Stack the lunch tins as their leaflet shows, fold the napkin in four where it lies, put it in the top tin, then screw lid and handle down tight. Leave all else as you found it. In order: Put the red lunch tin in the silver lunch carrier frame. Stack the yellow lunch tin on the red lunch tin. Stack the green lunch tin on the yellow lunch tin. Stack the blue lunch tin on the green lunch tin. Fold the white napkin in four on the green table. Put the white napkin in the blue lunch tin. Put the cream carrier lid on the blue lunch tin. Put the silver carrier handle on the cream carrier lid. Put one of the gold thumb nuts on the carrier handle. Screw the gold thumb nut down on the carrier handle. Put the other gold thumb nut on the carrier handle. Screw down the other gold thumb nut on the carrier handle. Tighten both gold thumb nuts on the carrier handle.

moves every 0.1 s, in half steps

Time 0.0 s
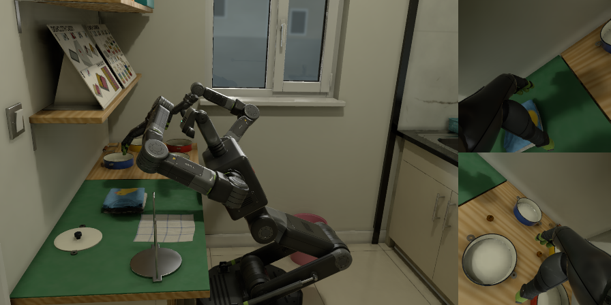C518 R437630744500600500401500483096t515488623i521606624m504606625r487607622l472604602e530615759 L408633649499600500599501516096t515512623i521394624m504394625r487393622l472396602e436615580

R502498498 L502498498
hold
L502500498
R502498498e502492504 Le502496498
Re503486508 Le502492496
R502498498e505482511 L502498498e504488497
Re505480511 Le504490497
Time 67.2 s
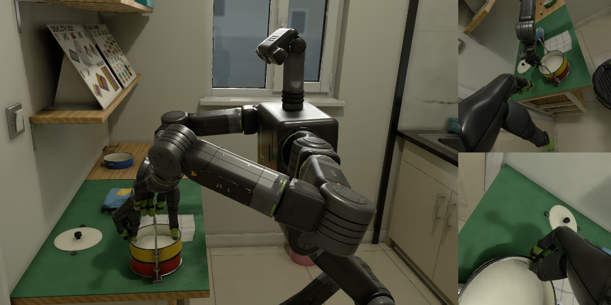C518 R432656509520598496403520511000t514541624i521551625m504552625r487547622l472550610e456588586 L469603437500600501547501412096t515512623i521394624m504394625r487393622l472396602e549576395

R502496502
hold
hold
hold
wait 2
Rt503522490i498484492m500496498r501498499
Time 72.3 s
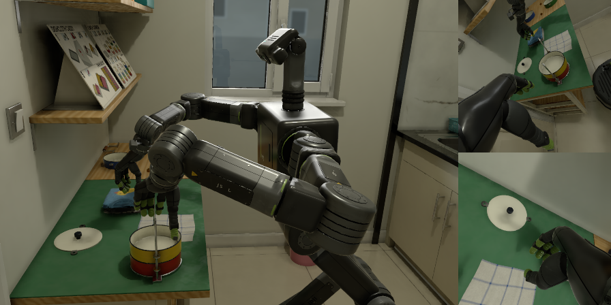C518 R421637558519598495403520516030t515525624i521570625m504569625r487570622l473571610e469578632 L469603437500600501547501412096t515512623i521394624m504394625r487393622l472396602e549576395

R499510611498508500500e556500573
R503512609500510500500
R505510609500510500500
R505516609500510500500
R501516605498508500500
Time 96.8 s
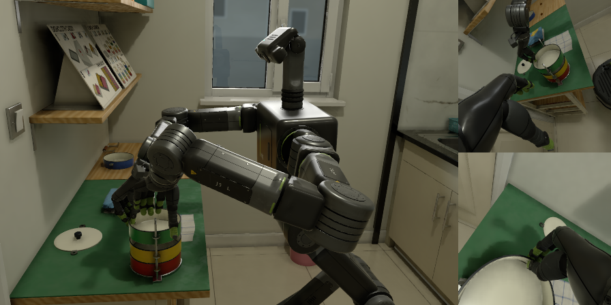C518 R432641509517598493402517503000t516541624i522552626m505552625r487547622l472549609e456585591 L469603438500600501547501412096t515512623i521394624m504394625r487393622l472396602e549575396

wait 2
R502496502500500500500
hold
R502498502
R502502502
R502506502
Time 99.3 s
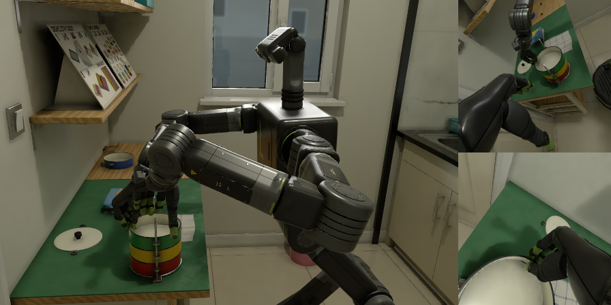C518 R432645508517598494402517503001t516538625i523554626m505554625r487547622l472550609e456587590 L469603438500600501547501412096t515512623i521394624m504394625r487393622l472396602e549575396

Rt500499499i500502500m500502500r500503500l500503500
Rt500496499i500506500m500505500r500507500l500506500
Rt500491499i500512499m500510500r500513500l499513500
Rt500487500i499514499m500515500r500516501l500518500
Rm500510500r500511500
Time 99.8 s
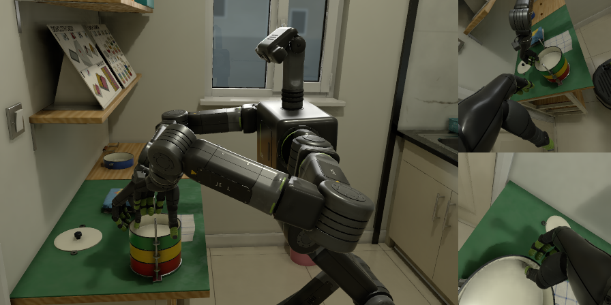C518 R432645508517598493402517503025t515527624i522567625m505567625r487563622l472567609e456588590 L469603438500600501548501412096t515512623i521394624m504394625r487393622l472396602e549575396

Rr500509500l501508500
Ri499501500
hold
hold
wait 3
R500490502
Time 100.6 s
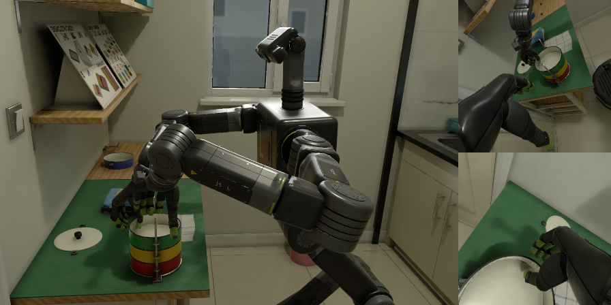C518 R432645508517598494402517503031t516524624i521569625m505569625r487569622l473572609e456588590 L469603438500600501548501412096t515512623i521394624m504394625r487393622l472396602e549575396

R500480504
R498466504
R496458502
R488448499
R480448498
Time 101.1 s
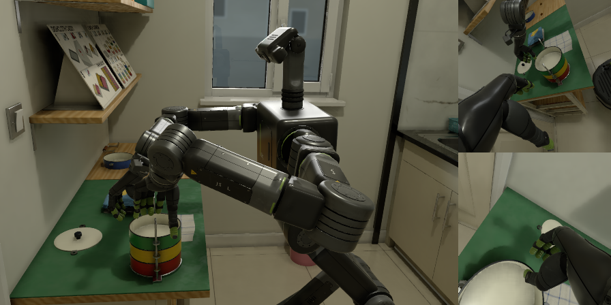C518 R430636508517598493402517503031t516524624i521569625m505569625r487569622l473572609e456584590 L469603438500600501547501412096t515512623i521394624m504394625r487393622l472396602e549575396

R480454498
R484464498
R492478501
hold
hold
hold
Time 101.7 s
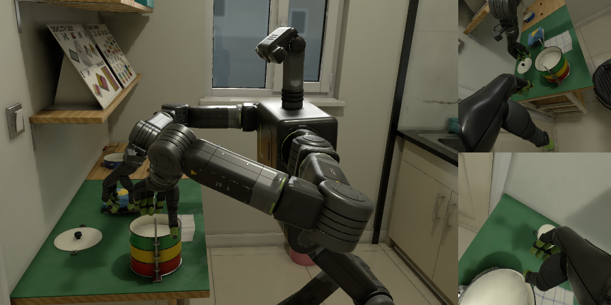C518 R427630508517598494402517503031t516524624i521569625m505569625r487570622l473572609e456580589 L469603438500600501548501412096t515512623i521394624m504394625r487393622l472396602e549575396

R498500514t499501500i500498500m499498500r500497500l500498500
R494504530t499504500i500496500m499496500r500496500l500496500e501496524
R489510557r500497500
R486514581t500501500i501500500m501500500
R480518598500502500500t501508498i500496499m500498499
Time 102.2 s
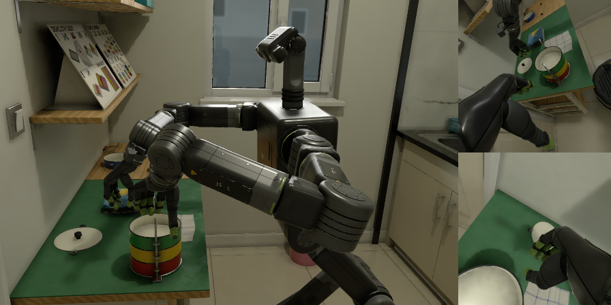C518 R425631515517598494402517503024t515527624i521566625m504566625r487566622l473568609e456581599 L469603438500600501548501412096t515512623i521394624m504394625r487393622l472396602e549575396

R477518606t500500501i500499500m500499500
R475520604500506502500t501504500i500497500e520506583
R475522604502512502500t501513496i500493498m500496499
R475524604502520502500t500499500i500501500m500501500
R476526600504526502500
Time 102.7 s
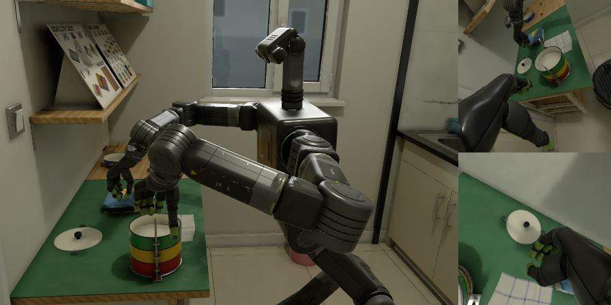C518 R418638544515599493402516512010t516537622i521560624m504563624r487566622l473568609e462583620 L469603438500600501548501412096t515512623i521394624m504394625r487393622l472396602e549575396

R474532596503532504500e523508547
R473536589503534504500
R467536589503534504500
R461536590503534504500
R453532591503528504500
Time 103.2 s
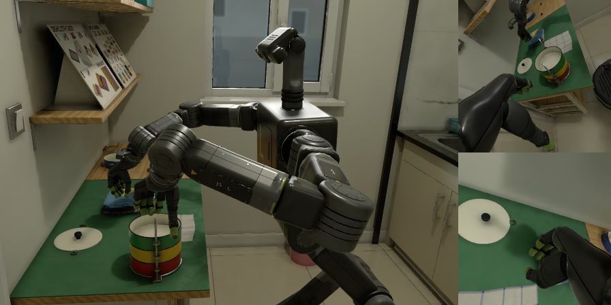C518 R410647568509599492409512540022t515529624i521565625m504566625r487566622l473568609e467587630 L469603438500600501548501412096t515512623i521394624m504394625r487393622l472396602e549575396

R449524591503522504500e514504520
R445518592502514502500
R441512592
R444512584
R449510572
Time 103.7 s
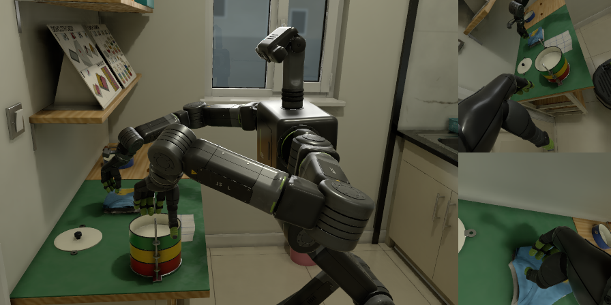C518 R396652588507599492414510550022t515529624i521565625m504566625r487566622l473568609e471588635 L469603438500600501548501412096t515512623i521394624m504394625r487393622l472396602e549575396

R461508554502502502500
R474502535
R488498517
hold
hold
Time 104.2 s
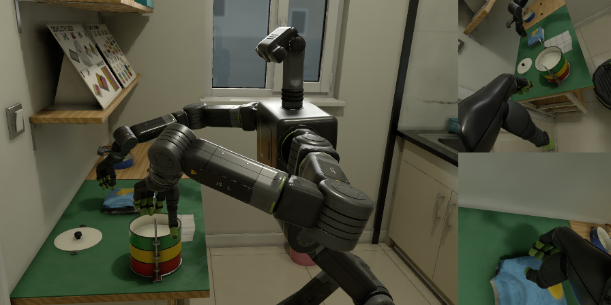C518 R389654598507600493414509551022t515529624i521565625m504566625r487566622l473568609e471589635 L469603438500600501548501412096t515512623i521394624m504394625r487393622l472396602e549575396

hold
B500498500
B501492500
B502482500
B502473500
R499502510498500500500 B503464500
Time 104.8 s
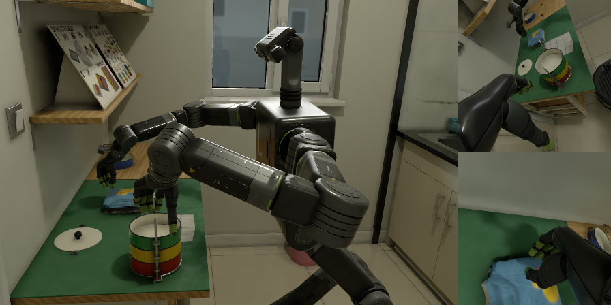C518 R387653604506600494414509551022t515529624i521565625m504566625r487566622l473568609e469589641 L468603444500600502548501412096t515512623i521394624m504394625r487393622l472396602e547575403

B504456500
B505448500
B505442500
B505438499
B505435499
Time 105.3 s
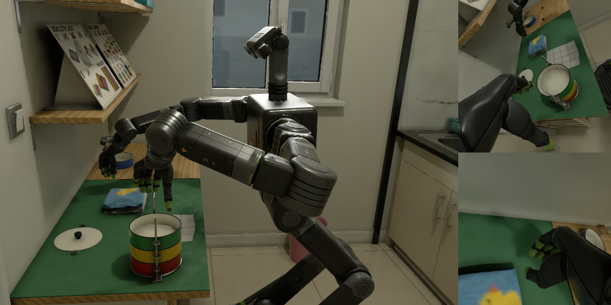C518 R381654629507600493414509551022t515529624i521565625m504566625r487566622l473568609e463589669 L462603468500600501547501412096t515512623i521394624m504394625r487393622l472396602e541575430

B506432500
B506431500
B506431500
B506433499
B506436500
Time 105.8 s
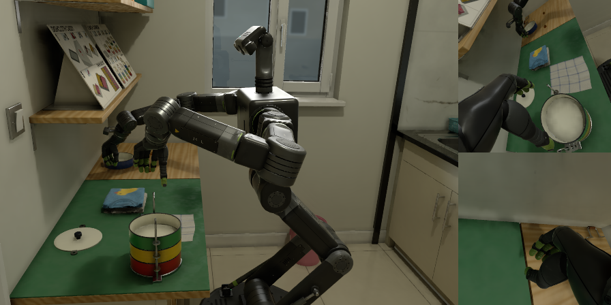C518 R373654668507600493414509551022t515529624i521565625m504566625r487566622l473568609e455589704 L453603508500600501547501412096t515512623i521394624m504394625r487393622l472396602e532575465

B505441500
B504446500
B504452499
B504460500
B503469500
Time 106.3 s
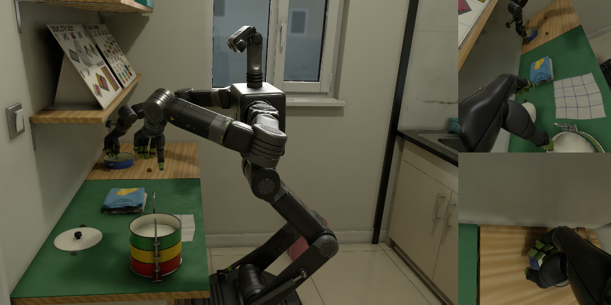C518 R367654694507600493414509551022t515529624i521565625m504566625r487566622l473568609e449589731 L447602533500600501547501412096t515512623i521394624m504394625r487393622l472396602e526575492

B502478500
B501487500
hold
hold
B500499500
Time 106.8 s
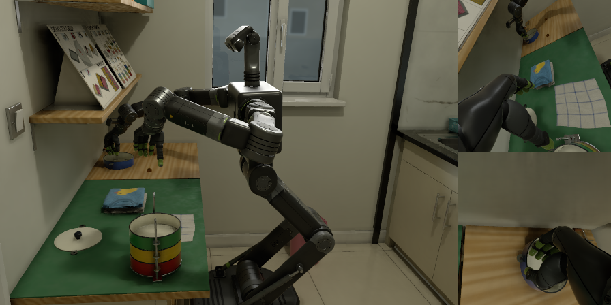C518 R365653701507600493414509551022t515529624i521565625m504566625r487566622l473568609e447589737 L445603541500600501547501412096t515512623i521394624m504394625r487393622l472396602e525575498

B500497500
B500496500
B500496500
B501495500
B501494500
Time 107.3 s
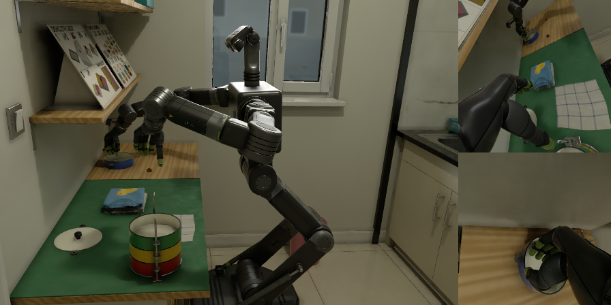C518 R365654703507600493414509551022t515529624i521565625m504566625r487566622l473568609e447589739 L445603543500600501547501412096t515512623i521394624m504394625r487393622l472396602e524575500

B501493500
B500492500
B500491500
B501491500
B501491500
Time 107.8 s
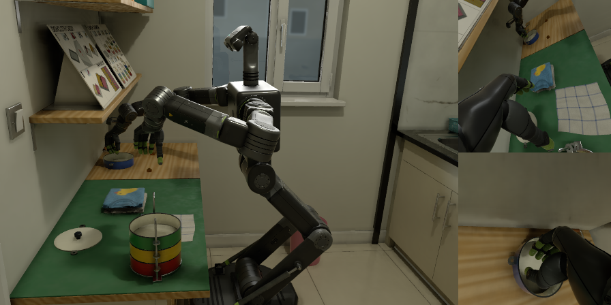C518 R364653707507600493414509551022t515529624i521565625m504566625r487566622l473568609e446589743 L444603546500600501547501412096t515512623i521394624m504394625r487393622l472396602e524575504

B501490500
B501490500
B501489500
B501489500
B501489500
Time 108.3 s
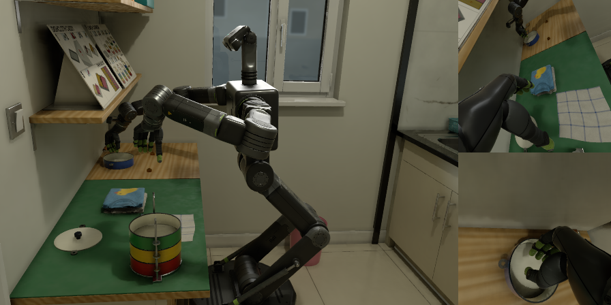C518 R362653712507600493414509551022t515529624i521565625m504566625r487566622l473568609e445589749 L442603552500600501547501412096t515512623i521394624m504394625r487393622l472396602e522575510

B501489500
B501489500
B501489500
B501489499
B501490499
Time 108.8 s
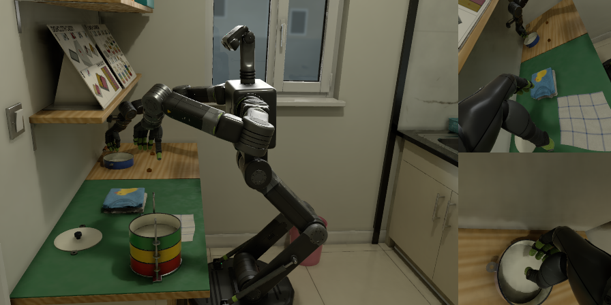C518 R361654718507600493414509551022t515529624i521565625m504566625r487566622l473568609e444589754 L441603558500600501547501412096t515512623i521394624m504394625r487393622l472396602e521575516

B501490500
B501490501
B501491500
B500492500
B500492500
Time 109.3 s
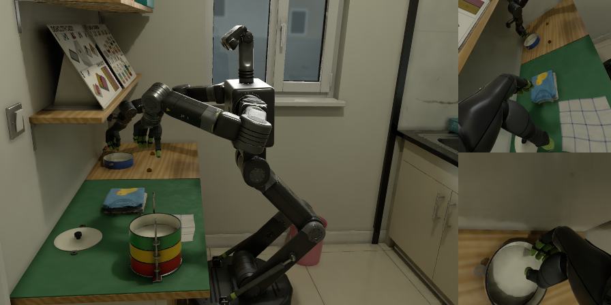C518 R360654723507600493414509551022t515529624i521565625m504566625r487566622l473568609e443589759 L440603563500600501547501412096t515512623i521394624m504394625r487393622l472396602e520575520

B501493500
B501494500
B500495500
B500495500
B500496500
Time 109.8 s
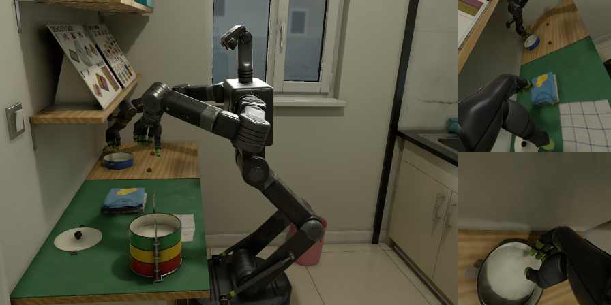C518 R359654726507600493414509551022t515529624i521565625m504566625r487566622l473568609e442589762 L439603566500600501547501412096t515512623i521394624m504394625r487393622l472396602e519575523

B500497500
hold
hold
hold
hold
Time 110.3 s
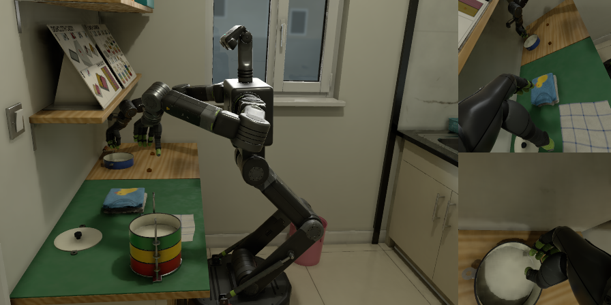C518 R359654727507600493414509551022t515529624i521565625m504566625r487566622l473568609e442589763 L439603566500600501547501412096t515512623i521394624m504394625r487393622l472396602e519575524

hold
hold
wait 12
R498500504
R491500505
R483502508
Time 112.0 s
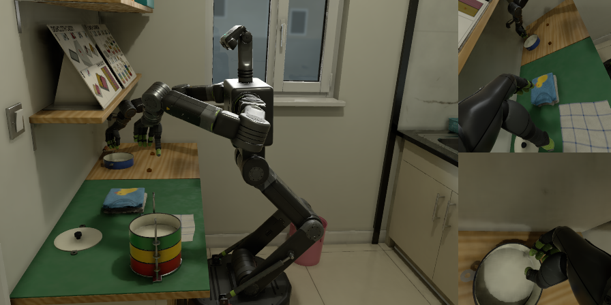C518 R358654728507600493414509551022t515529624i521565625m504566625r487566622l473568609e442589763 L439603566500600501547501412096t515512623i521394624m504394625r487393622l472396602e519575524

R474504513500498500500
R468506514
R468510516
R470518515
R476526515500500500500
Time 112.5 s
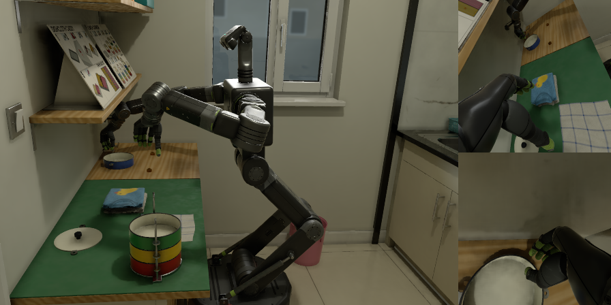C518 R351657731507599493414510550022t515529624i521565625m504566625r487566622l473568609e438591757 L439603566500600501547501412096t515512623i521394624m504394625r487393622l472396602e519575524

R485532510
R491536509
R498536504
R500534502
R500526500
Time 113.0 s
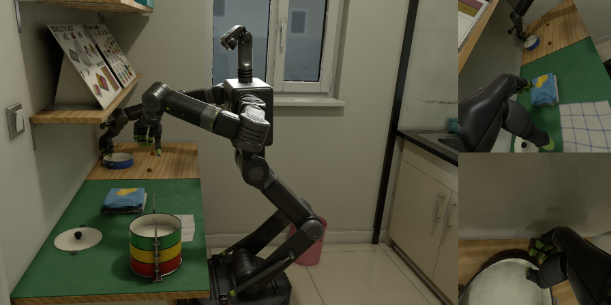C518 R348667732507599493414510550022t515529624i521565625m504566625r487566622l473568609e437596753 L439603566500600501547501412096t515512623i521394624m504394625r487393622l472396602e519575524

R500518500
R502506502
hold
hold
hold
Rt500504500i500496500m500496500r500495500l500495500
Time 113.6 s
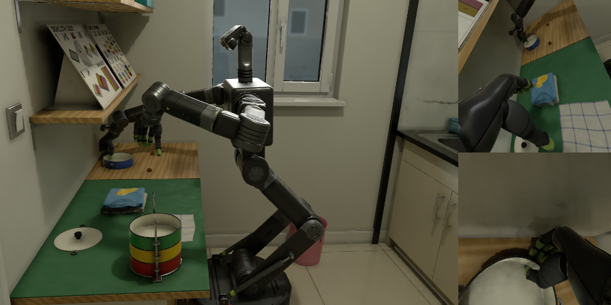C518 R348668732507599493414510550022t515529624i521565625m504566625r487566622l473568609e437597752 L439603566500600501547501412096t515512623i521394624m504394625r487393622l472396602e519575524

hold
Ri500496500m500495500r500494500l500495500
Rt500503500i500496500m500495500r500494500l500495500
Rt500503500i500496500m500495500r500494500l500495500
Ri500496500m500495500r500494500l500495500
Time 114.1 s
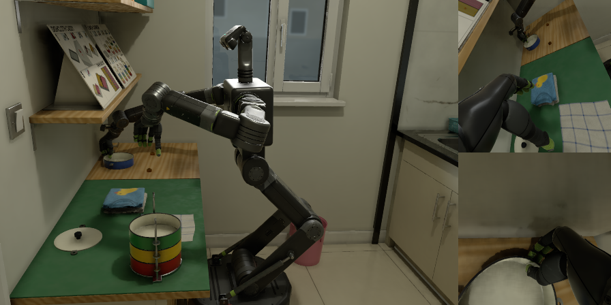C518 R348668732507599493414510550009t515534624i521558625m504558625r487556622l472559609e437597752 L439603566500600501547501412096t515512623i521394624m504394625r487393622l472396602e519575524

Rt500503500i500496500m500495500r500494500l500495500
Rt500503500i500496500m500495500l500495500
Rt500503500i500495500m500495500
Rt500504500i500495500
Rt499500500i500498500m501500500r500499500l500498500
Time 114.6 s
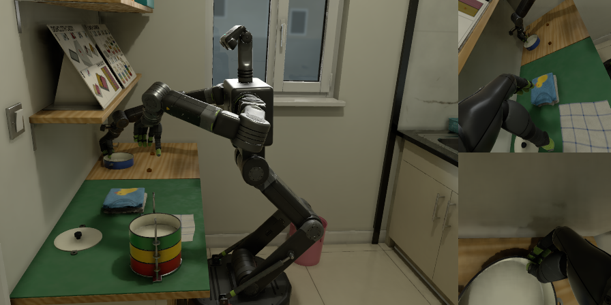C518 R348668732507599493414510550000t515537624i521552626m504552626r487551622l472553609e437597752 L439603566500600501547501412096t515512623i521394624m504394625r487393622l472396602e519575524

Rt501515494i499493496m501496497r500497500l500497500
Rt504530485i499485492m501492495
Rt506539476i498479488m500489493
Rt506537478i497480489m500489494
Ri495480489m501488494r502493496l500499500
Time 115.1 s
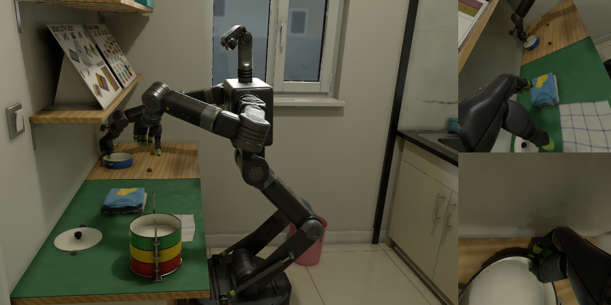C518 R348669732507600493414510550000t515541623i522552625m502551624r487549622l472550609e437597752 L439603566500600501547501412096t515512623i521394624m504394625r487393622l472396602e519575524

Ri497479489
Rr501494497
Ri498478488r500498499
hold
R500490500
R502480500498498498500
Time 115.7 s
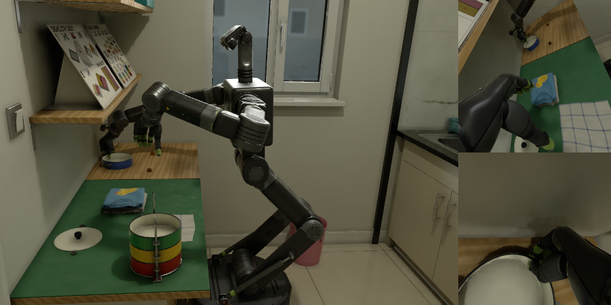C518 R348668732507600493414510550000t515541623i521552625m502550624r488546621l472549609e437597752 L439603566500600501547501412096t515512623i521394624m504394625r487393622l472396602e519575524

R506462499
R512448499498498498500e503470523
R525442491496494498500
R540448487497490494500
R551458482495488491500
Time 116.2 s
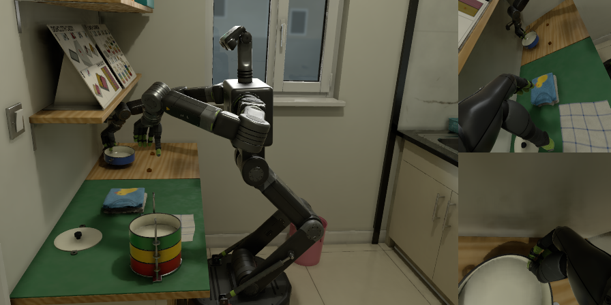C518 R351658731509599492412512547000t515540623i521552625m502549624r488545620l472549609e439591759 L439603566500600501547501412096t515512623i521394624m504394625r487393622l472396602e519575524

R555466480495488491500t506537478i498477488r500500501
R561472479495490493500
R563474477497492496500
R563478477498494496500r501497498
R561478475498496496500e519486524
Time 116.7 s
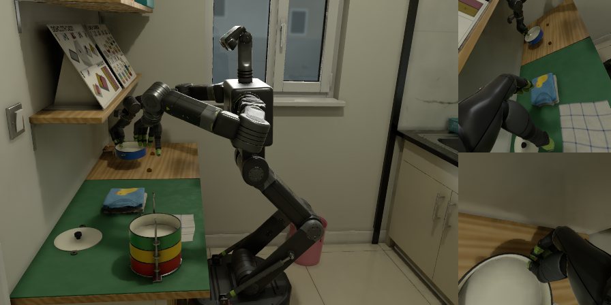C518 R368650725515598490409517538000t515541623i520552625m502549624r488545621l472549609e446588769 L439603566500600501547501412096t515512623i521394624m504394625r487393622l472396602e519575524

R562482473
R563484475498498498500
R565486476
R563484475
R561484475498500498500
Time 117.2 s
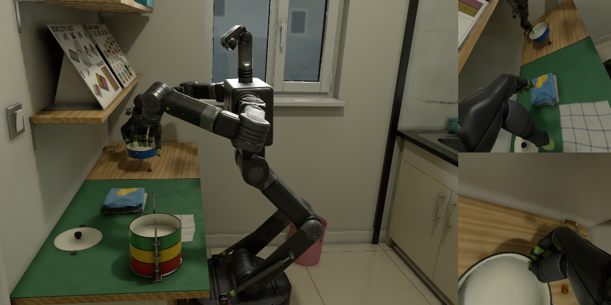C518 R384646718515598490409518537000t516541623i520553625m502549624r489544620l472549609e451586774 L439603566500600501547501412096t515512623i521394624m504394625r487393622l472396602e519575524

R557486475t505537478i499476487m503489494r500499500
R553486476e507490507
R549488478
R540488485t504537478m500490494
R527492491
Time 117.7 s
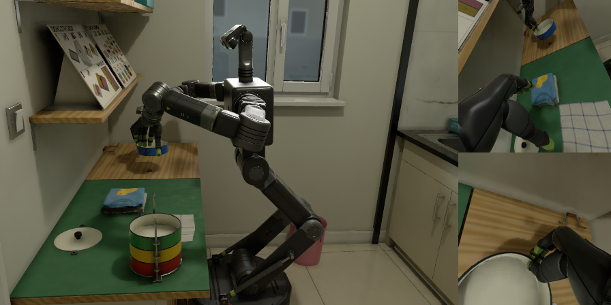C518 R396644712516598489409518537000t516540623i521552625m506550625r488544620l472549609e453585776 L439603566500600501547501412096t515512623i521394624m504394625r487393622l472396602e519575524

R512494497
hold
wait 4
R500498500
hold
hold
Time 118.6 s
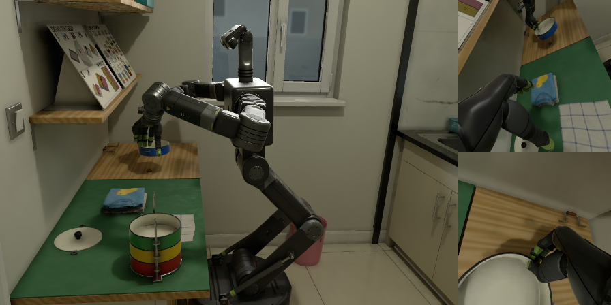C518 R398643712516598489409519537000t516541623i521552625m505550625r488544620l472549609e453585776 L439603566500600501547501412096t515512623i521394624m504394625r487393622l472396602e519575524

hold
B500502500
B500507500
B499514500
B498521501
B498528501
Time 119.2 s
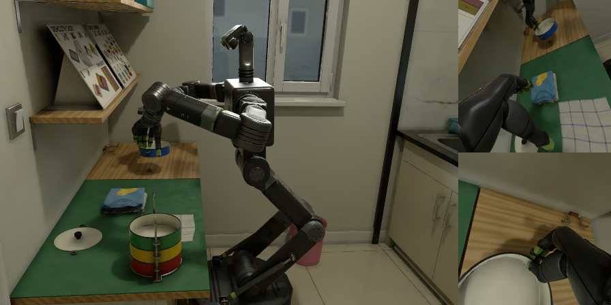C518 R399644707516598489409519536000t516541623i521552625m505550625r488544620l472549609e454585771 L440602562500600501547501412096t515512623i521394624m504394625r487393622l472396602e520575519

B497535501
R502496496 B497542500
B496548501
B496553501
B496557501
